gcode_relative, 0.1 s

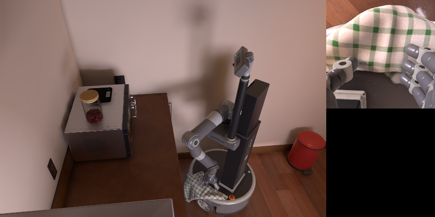R 5 228 307, 0 1 -100, 100 0 0, 78, tips 0 -52 176, 30 50 178, 0 50 178, -30 49 178. Camera -479 1373 2166, 50 -58 -64, -77 -64 -1

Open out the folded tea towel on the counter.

G91 G1 X-0.1 Y0.0 Z-2.4 A0.0 B0.0 C0.0 S78.0
